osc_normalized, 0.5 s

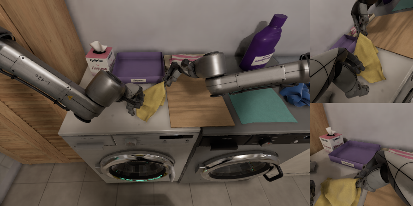R 644 -45 102, -8 58 -81, 99 14 1, 0, tips 17 42 135, 26 53 135, 6 53 136, -11 51 132. L 523 76 73, 0 0 -100, -94 34 -1, 41, tips 14 -22 134, 25 -79 135, 7 -79 135, -11 -80 132. Base. Head 0 49. Camera 134 0 550, 66 0 -76, 0 -100 0

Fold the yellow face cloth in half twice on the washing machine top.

[-0.034, 0.001, -0.039, -0.001, 0.001, 0.014, 1.00, 0.000, 0.000, 0.000, 0.000, 0.000, 0.000, 0.000, 0.000, 0.000, 0.000, 0.000, 0.000, 0.046, -0.191, -0.163, 0.002, 0.010, 0.395, 0.24, -0.003, -0.008, 0.000, 0.000, 0.007, 0.000, 0.000, 0.000, 0.000, 0.000, 0.007, 0.000, 0.000, 0.000, 0.000, 0.000, 0.000]
